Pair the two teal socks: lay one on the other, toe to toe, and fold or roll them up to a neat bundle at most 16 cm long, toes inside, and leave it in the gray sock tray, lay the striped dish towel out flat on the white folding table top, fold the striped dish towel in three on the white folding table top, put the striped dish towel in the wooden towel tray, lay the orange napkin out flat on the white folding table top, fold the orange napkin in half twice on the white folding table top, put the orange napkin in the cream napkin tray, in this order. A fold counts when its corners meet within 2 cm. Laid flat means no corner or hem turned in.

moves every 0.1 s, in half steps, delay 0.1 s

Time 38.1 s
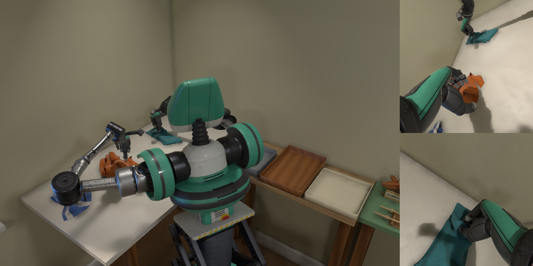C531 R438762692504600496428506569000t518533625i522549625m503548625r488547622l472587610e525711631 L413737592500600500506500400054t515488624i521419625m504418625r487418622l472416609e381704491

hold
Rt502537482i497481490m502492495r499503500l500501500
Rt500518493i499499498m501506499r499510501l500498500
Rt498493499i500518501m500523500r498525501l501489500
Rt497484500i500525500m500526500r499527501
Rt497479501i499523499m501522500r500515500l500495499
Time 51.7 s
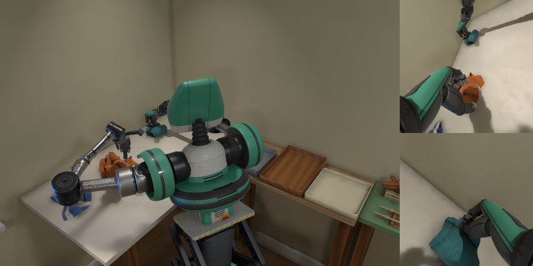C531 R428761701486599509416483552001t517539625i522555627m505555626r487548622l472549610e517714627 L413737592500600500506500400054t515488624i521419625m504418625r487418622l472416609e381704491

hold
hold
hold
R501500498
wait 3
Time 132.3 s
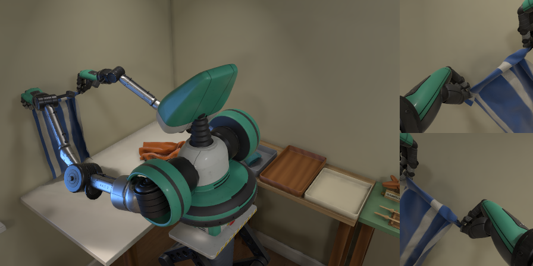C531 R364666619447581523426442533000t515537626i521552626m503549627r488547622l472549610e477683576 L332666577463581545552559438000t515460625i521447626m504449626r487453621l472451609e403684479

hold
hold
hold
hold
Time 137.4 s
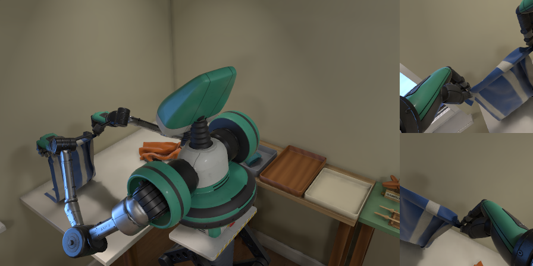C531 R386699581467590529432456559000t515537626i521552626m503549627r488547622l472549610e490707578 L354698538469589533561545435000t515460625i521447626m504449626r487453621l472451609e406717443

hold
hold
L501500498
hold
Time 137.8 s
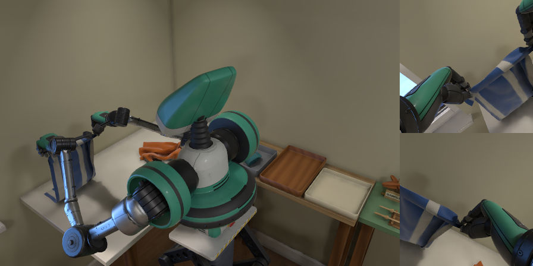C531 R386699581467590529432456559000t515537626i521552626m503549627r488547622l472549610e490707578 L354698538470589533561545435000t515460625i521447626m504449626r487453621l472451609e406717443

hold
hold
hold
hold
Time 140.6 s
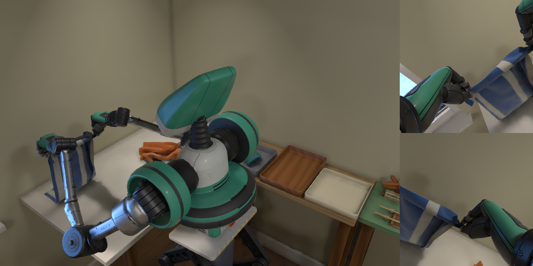C531 R386699581467590529432456559000t515537626i521552626m503549627r488547622l472549610e490707578 L354698538470589533561545435000t515460625i521447626m504449626r487453621l472451609e406717443

R518520483495508497500 L518522483498504499500
R527532472493512493500 L527536472499506497500
R533542467491516492500 L535544465499508497500
R536544463491518492500 L537546462498508499500
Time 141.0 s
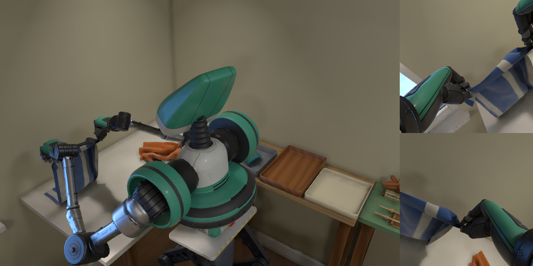C531 R392706575473592527436462567000t515537626i521552626m503549627r488547622l472549610e491711575 L360705533472590533559543432000t515460625i521447626m504449626r487453621l472451609e410721435

R536544463491518492500 L536548463497508498500
R535544465489518491500 L537548465497510498500
R536546466490516489500 L537548465497510498500
R536546466492516490500 L537548465498508496500
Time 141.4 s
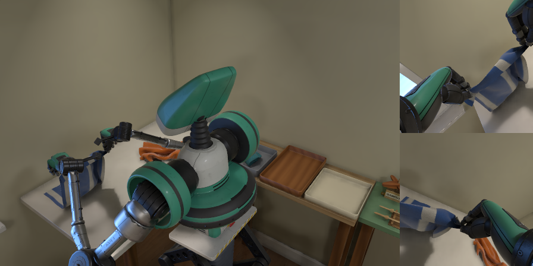C531 R399714569481595523443470576000t515537626i521552626m503549627r488547622l472549610e491715572 L367714526475591533555542428000t515460625i521447626m504449626r487453621l472451609e414724426

R535546468491518492500 L537550465498506496500
R536548466490516493500 L537550465495504497500
R535550465492512495500 L537550465493502496500
R535550468492510495500 L536550466493502496500
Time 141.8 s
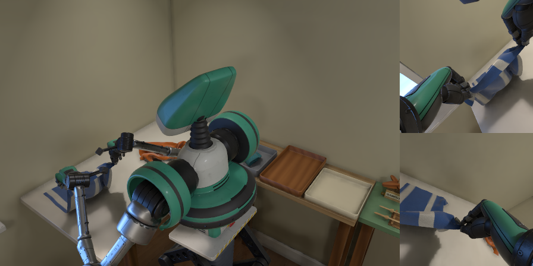C531 R407725561488597519451478584000t515537626i521552626m503549627r488547622l472549610e493721567 L375725519478592532554539425000t515460625i521447626m504449626r487453621l472451609e422726414

R535550468492510495500 L538550467493500496500
R536550466492510495500 L538548467493500496500
R536550466492512495500e525540454 L538548467493500493500
R537548469492512495500e532550432 L535548468492500495500
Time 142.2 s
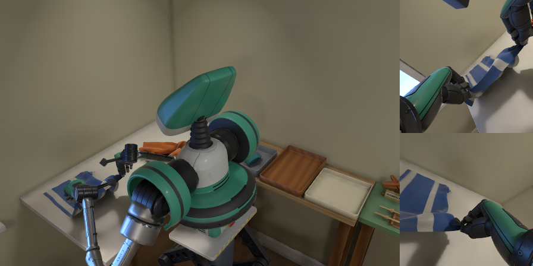C531 R415736554493599514457485589000t514537626i521552626m503549627r488547622l472549610e497727563 L383736512482594527555533423000t515460625i521447626m504449626r487453621l472451609e430726405

R538550467492510495500e535548432 L535550468493500496500
R538550467493510496500e536538447 L537550469492500495500
R538548467495508497500 L537550469492500495500
R538548470495506497500 L536550471490498493500
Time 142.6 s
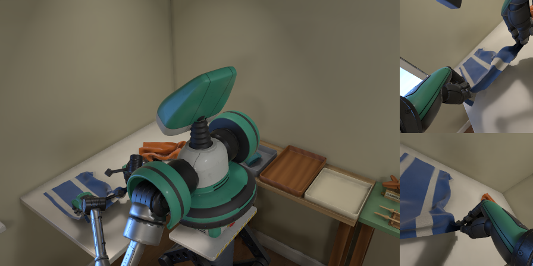C531 R423747546497600508464492593000t514537626i521552626m503549627r488547622l472549610e505737549 L391746505485596522556527421000t515460625i521447626m504449626r487453621l472451609e438725397

R540550471495506497500 L537550472490496493500
R540548468492506497500 L537546472490496493500
R540546468492504497500 L537544472491498492500
R538540470495504497500 L535538472491498492500
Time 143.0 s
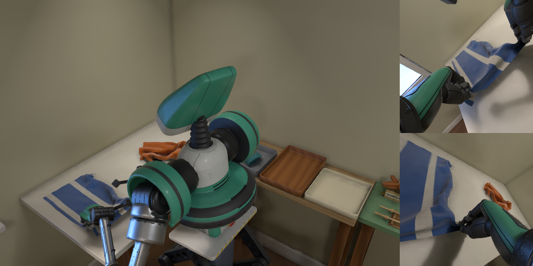C531 R433759539499600502468497595000t514537626i521552626m503549627r488547622l472549610e516742544 L400758497490598515559517421000t515460625i521447626m504449626r487453621l472451609e448724392

R535532472497502498500 L531532475488496492500
R529524478497500498500 L525524480490496493500
R521518485 L518516488492498495500
R513508492498500499500 L509508494
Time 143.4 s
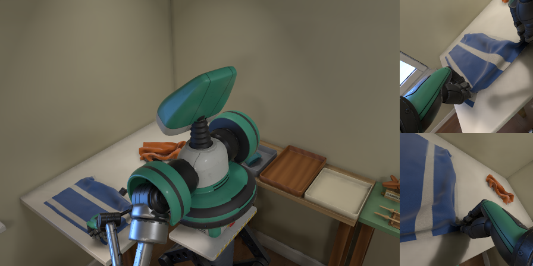C531 R439764534500600500469500595000t514537626i521552626m503549627r488547622l472549610e521744542 L406764493495599508561510422000t515460625i521447626m504449626r487453621l472451609e451723390

R504502498 L502502497
hold
L500500500
R500500500 L500502500498498499500
R502504497 L499508502495492497500
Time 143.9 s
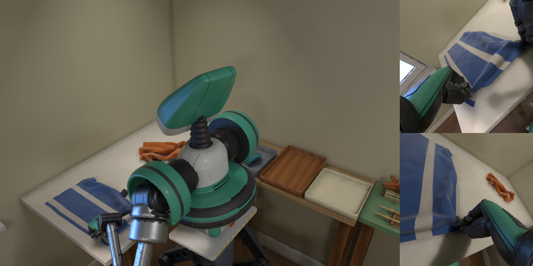C531 R440765533500600500469500595000t514537626i521552626m503549627r488547622l472549610e523744542 L407764492495600507562508422000t515460625i521447626m504449626r487453621l472451609e452723390

R503508495 L500512504493486493500
R503506495 L501508503
L502502501
hold
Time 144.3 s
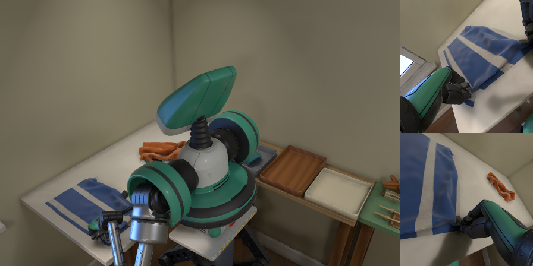C531 R441766533500600500469500595000t514537626i521552626m503549627r488547622l472549610e523744541 L407766493498600503567503426000t515460625i521447626m504449626r487453621l472451609e452726393

hold
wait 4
R500502500 L500502500
hold
R502502501
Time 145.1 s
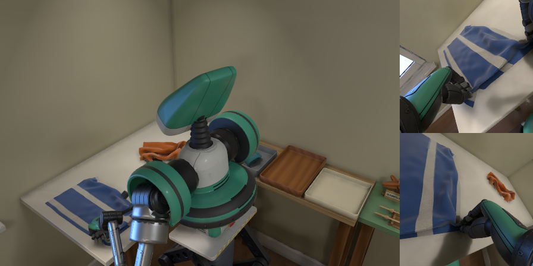C531 R441766532500600500469500595000t514537626i521552626m503549627r488547622l472549610e523744541 L407766493498600503567504426000t515460625i521447626m504449626r487453621l472451609e452726393

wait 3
R502500501t502516495i500493497m501496497r499502500l500502500 L501500498498498499500t501487495i500507497m500503498r500497501l500498500
R505500503t501503498i500504500m501507499r499511501l498508501 L503500495t500500498i500497499m500493499r499488502l498491501
R508500503t501490499i500515501m501517500r499521501l499519501 L504502493t500514499i500485500m500482499r500478501l499479501
R509500501t500484499i500517500m501517499r499522500l500520500 L504500493500498500500t499520500i500481500m500485500r499478500l500478500
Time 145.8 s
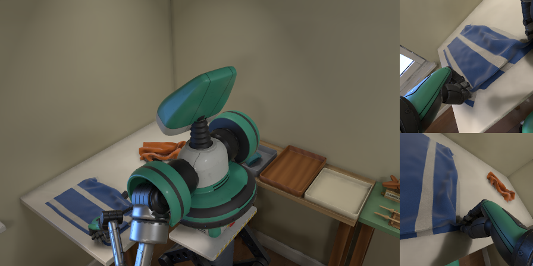C531 R441766533500600500469500595000t515538625i521553626m503551627r487550622l472552610e524744541 L407766492499600502568503426000t516460625i521446626m504447626r487450622l472448610e452726393

R509500501t500483500i500518500m500513499r501515499 L506500494t499519500i500481499m500485500r501485499
R509500501499502502500t500491500i500509499m500509499r501507499 L506500494498498499500t500510500i500491499r501492499l501492499
R508500503t500497500i500503499l501505499 L504500493i500498500l501496499
R508500503500500500500 L504498493499498502500r500499500
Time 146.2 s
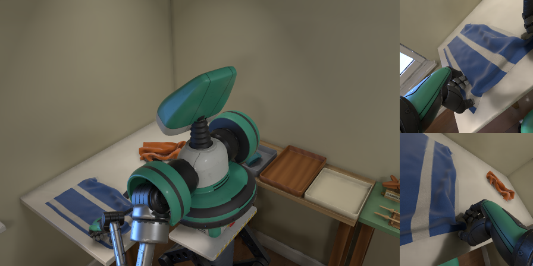C531 R443767533500600499469500595035t515522625i521573626m504570625r487572622l472572610e526744542 L408766491499600502569502427037t515479624i521426625m504428625r488427622l472426610e454726392

R509500501 L507498493499498502500
R511500502 L507500493498498499500
R508498503 L503500495
hold
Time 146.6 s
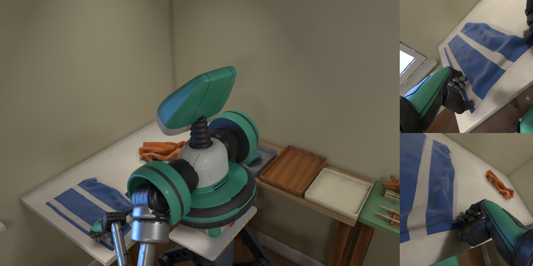C531 R445767534500600500469500595036t515521624i521572625m504572625r488572622l472575609e528744542 L410766489499600501569501428038t515480624i521427626m504427625r487426622l472424609e455725391

R500500500
hold
hold
R501482498504496500500
R501466498509490504500
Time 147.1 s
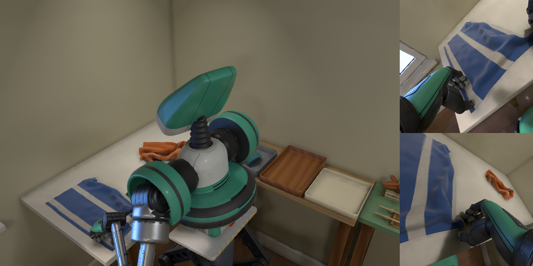C531 R445766534500600500469500595036t515521624i521572625m504572625r488572622l472575609e528744543 L410766489499600501570501428038t515480624i521427626m504427625r487427622l472424609e455725391

R499462497515484507500e502498508
R498468496517480506500e510500499
R484482495519476508500e512502493
R470494495518474509500e509502494
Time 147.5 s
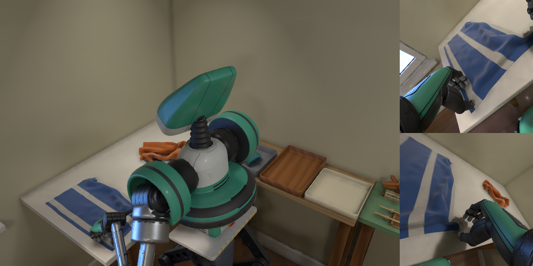C531 R445759534496599509459490591036t515521624i521572625m504572625r488572622l472575609e529744544 L410766489499600501570501428038t515480624i521427626m504427625r487427622l472424609e455725391

R466502494517474511500
R467504495515476510500
R479512499510484507500
R493522500505492503500
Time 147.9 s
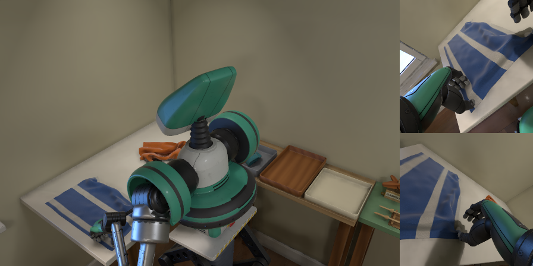C531 R437759533485597521443474578036t515521624i521572625m504572625r488572622l472575609e530744546 L410766489499600501570501428038t515480624i521427626m504427625r487427622l472424609e455725391

R500528500
R500528500
R500518500
hold
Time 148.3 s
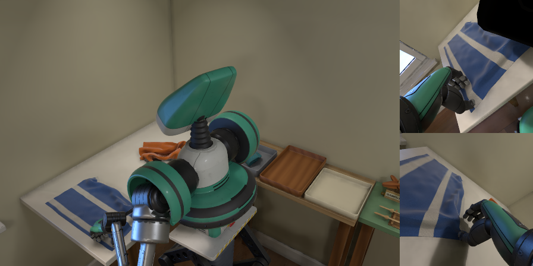C531 R437764533484596522442473577036t515521624i521572625m504572625r488572622l472575609e531744546 L410766489499600501570501428038t515480624i521427626m504427625r487427622l472424609e455725391

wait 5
R500502500
hold
hold
hold
R503502499
R509502497
R513502494
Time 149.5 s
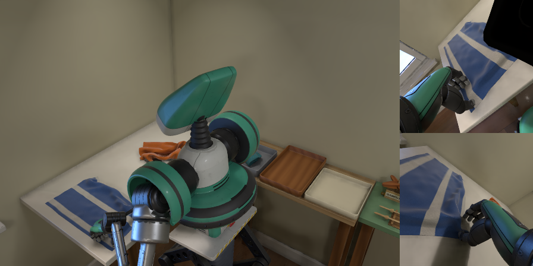C531 R437765533484596522442473577035t515522624i521572625m504572625r488572622l472575609e532744546 L410766489499600501570501428038t515480624i521427626m504427625r487427622l472424609e455725391

R513502494t500498500
R514502493t500497500
R514504493499500502500
R513504494t499496500
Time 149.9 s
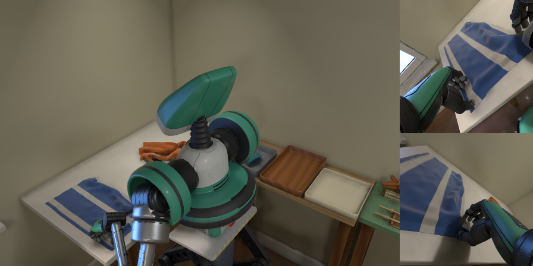C531 R440765531484596522442473577034t516524624i521572625m504572625r488572622l472575609e534744546 L410766489499600501570501428038t515480624i521427626m504427625r487427622l472424609e455725391

R513504494t499495501
R514504493
R514504493t499494501
R512504493t498493501
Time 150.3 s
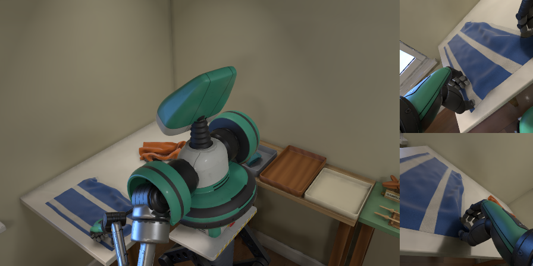C531 R442765530483596521442473577033t516524624i521572625m504572625r488572622l472575609e536744546 L410766489499600501570501428038t515480624i521427626m504427625r487427622l472424609e455725391

hold
Rt498492501
Rt498491501
hold
Rt498491501
R502494501t498491501
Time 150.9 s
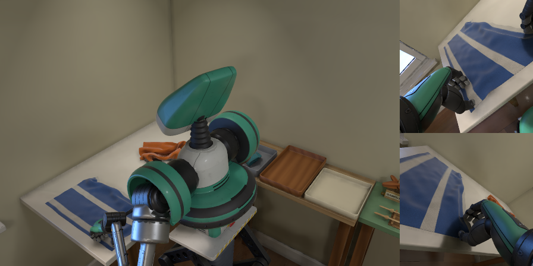C531 R444765529483596521442473577034t515523624i521572625m504572625r488572622l472575609e537744545 L410766489499600501570501428038t515480624i521427626m504427625r487427622l472424609e455725391

R502474501t498491501
R499456502t499494501
R495452504502496501500t501503500
R489458517500492500500t501506500
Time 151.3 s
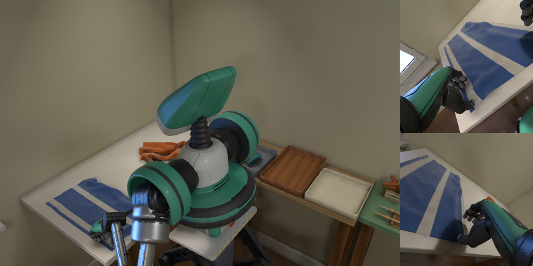C531 R444759530483596521442473577043t513514625i521572625m504572625r488572622l472575609e536744545 L410766489499600501570501428038t515480624i521427626m504427625r487427622l472424609e455725391

R483468534499488497500t501506499
R471476553499486497500t501504499e490488541
R462480566498486499500
R456482579500486500500
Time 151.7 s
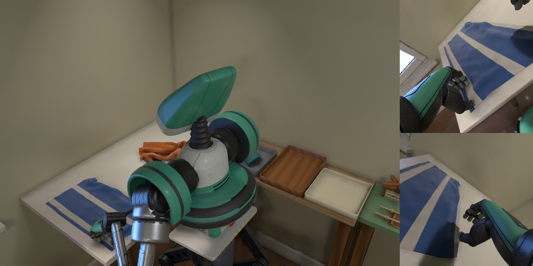C531 R438752540483597519434474570036t515522624i521572625m504572625r488572622l472575609e533741553 L410766489499600501570501428038t515480624i521427626m504427625r487427622l472424609e455725391

R452486585500486500500
R451488587498486499500e486478551
R449490586498486499500
R449494582500488500500
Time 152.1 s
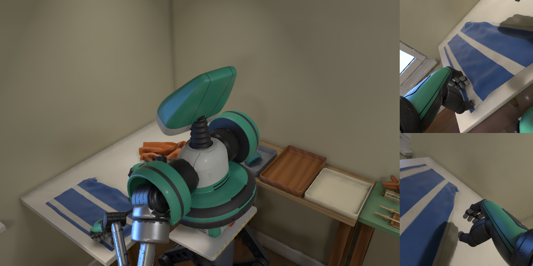C531 R428750556482597517427475564035t515522624i521572625m504572625r488572622l472575609e531738560 L410766489499600501570501428038t515480624i521427626m504427625r487427622l472424609e455725391

R455498573500488500500
R456500564501488503500
R454500561501490503500
R449500557501492503500e472480525
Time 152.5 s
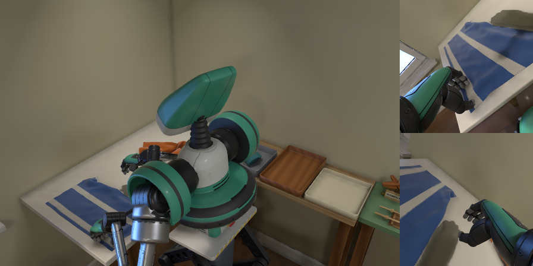C531 R418749571480597515422475557035t515522624i521572625m504572625r488572622l472575609e527734567 L410766489499600501570501428038t515480624i521427626m504427625r487427622l472424609e455725391

R444502554501490503500
R440506552501490503500
R438508548501492503500
R435508546503492502500
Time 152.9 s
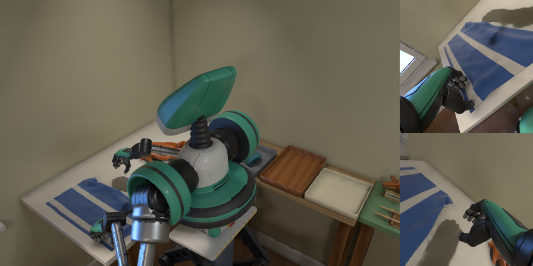C531 R405750583478597514418474551035t515522624i521572625m504572625r488572622l472575609e520730572 L410766489499600501570501428038t515480624i521427626m504427625r487427622l472424609e455725391

R431508544503490502500
R432510539501490503500
R438510536501492503500
R448510528502494501500
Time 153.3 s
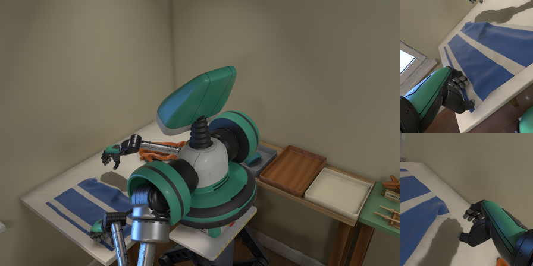C531 R389752593476596513415473545035t515522624i521572625m504572625r488572622l472575609e506724573 L410766489499600501570501428038t515480624i521427626m504427625r487427622l472424609e455725391

R461508520502494501500
R475506513
R490504505
hold
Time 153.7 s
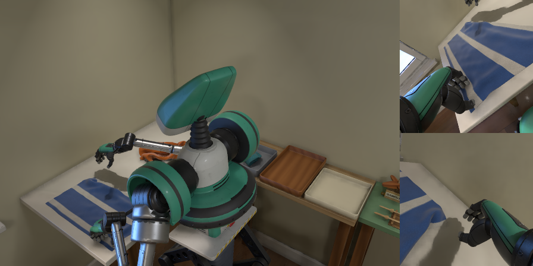C531 R383753597476596513414473542035t515522624i521572625m504572625r488572622l472575609e501722573 L410766489499600501570501428038t515480624i521427626m504427625r487427622l472424609e455725391

hold
hold
R484502492501500503500t500504500i500495500m500495500r500495500l500495500
R468504484501502506500t500509500
R456510479505502508500t500506500i500495500m500495500r500495500l500495500
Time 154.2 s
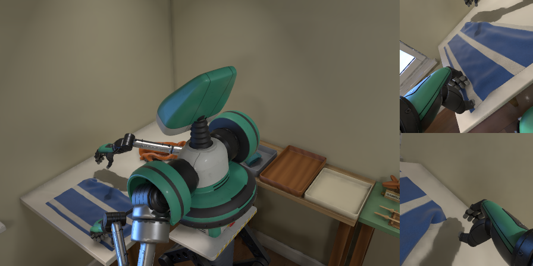C531 R381753595474596513414471542031t515523624i521570626m504570625r488570622l472572609e498722571 L410766489499600501570501428038t515480624i521427626m504427625r487427622l472424609e455725391

R453516477505502510500i500494500m500495500r500495500l500495500
R461522482505502510500t500503500m500495500r500496500l500495500
R474528488505504510500i500498499m500499499r500497500
R487534494t500500501i500499500m500498500
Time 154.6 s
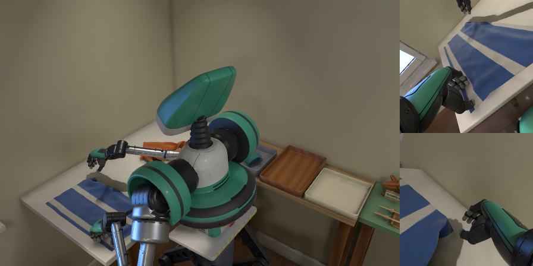C531 R371757591468593517417464543019t515529624i521563626m504564625r488564622l472566609e492722564 L410766489499600501570501428038t515480624i521427626m504427625r487427622l472424609e455725391

R495536497t500500499i500498500m500499500
R498532499t500505499i500496500m500497500
R498526499t500501500i500499500m500499500
R500514500i500501500
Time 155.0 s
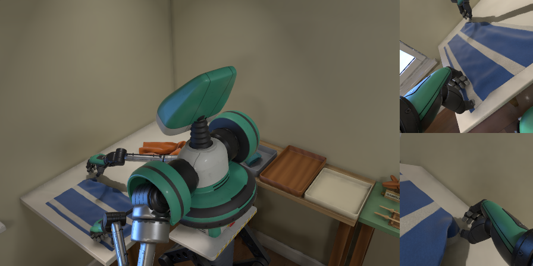C531 R370764591467593518418462543016t515531624i521561625m504562625r488563622l472565609e491723562 L410766489499600501570501428038t515480624i521427626m504427625r487427622l472424609e455725391

Rm500501500
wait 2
R500502500t500497501
hold
Rt499496501
hold
Rt499495501
